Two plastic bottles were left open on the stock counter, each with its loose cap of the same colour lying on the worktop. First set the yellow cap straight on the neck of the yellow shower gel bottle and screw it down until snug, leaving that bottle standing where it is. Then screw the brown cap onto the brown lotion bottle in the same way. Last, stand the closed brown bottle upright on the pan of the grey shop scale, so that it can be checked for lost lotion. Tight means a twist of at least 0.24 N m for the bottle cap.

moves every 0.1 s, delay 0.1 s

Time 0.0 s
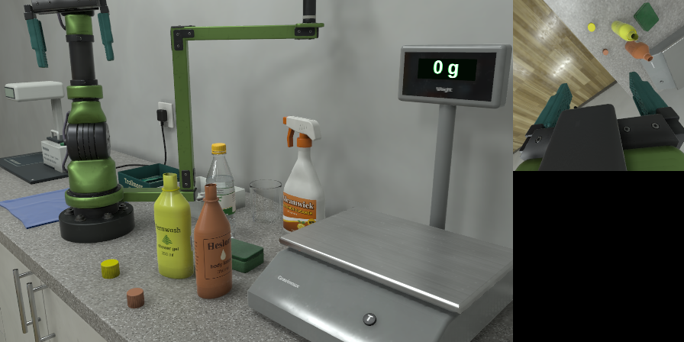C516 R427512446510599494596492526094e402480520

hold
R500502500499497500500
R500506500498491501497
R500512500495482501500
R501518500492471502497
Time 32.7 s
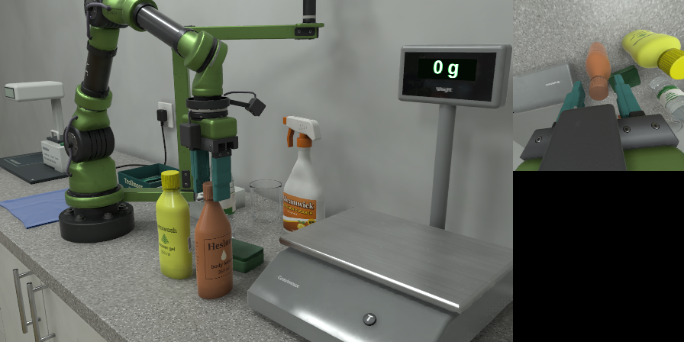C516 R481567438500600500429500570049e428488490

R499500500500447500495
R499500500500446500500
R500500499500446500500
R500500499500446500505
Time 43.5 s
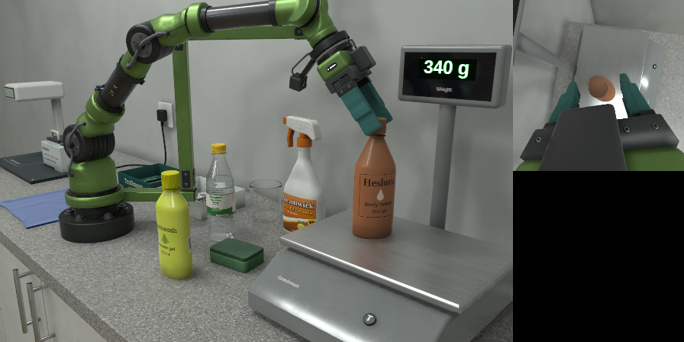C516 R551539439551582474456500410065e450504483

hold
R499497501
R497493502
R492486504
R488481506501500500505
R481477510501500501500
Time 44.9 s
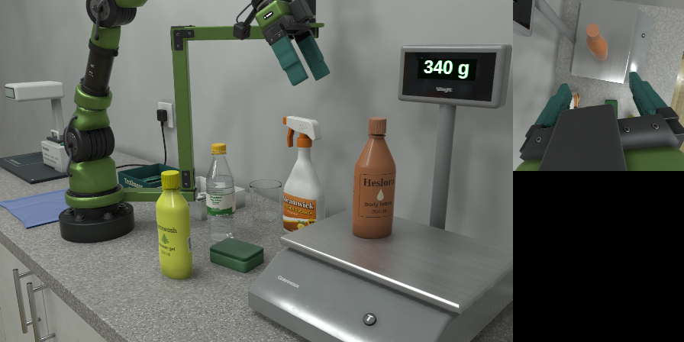C516 R523520453544587479456500410094e428487494

hold
hold
hold
hold
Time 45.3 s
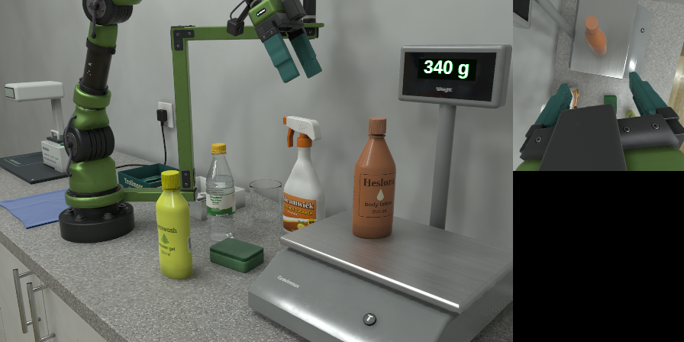C516 R521519454542588479456500410094e427486495

hold
hold
hold
hold
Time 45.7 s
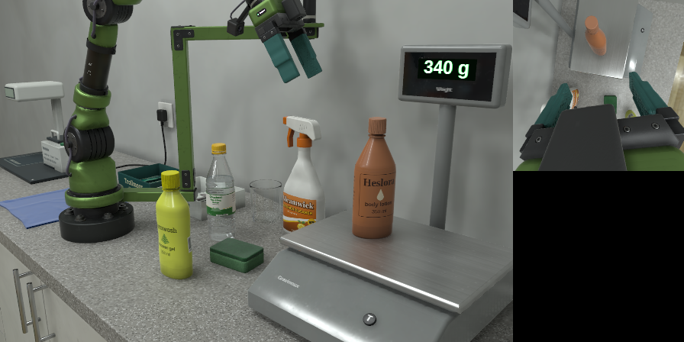C516 R521519454542588479456500410094e427486495

hold
hold
hold
hold
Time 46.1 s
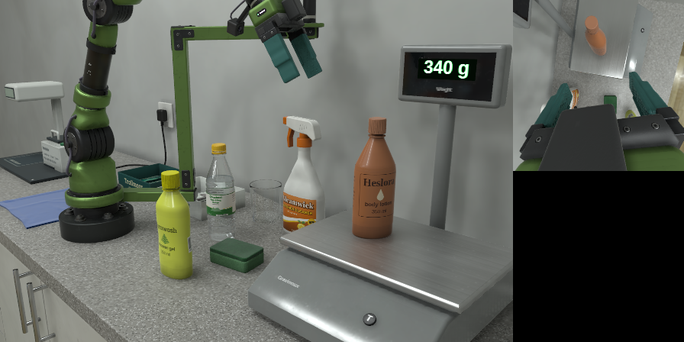C516 R521519454542588479456500410094e427486495

done
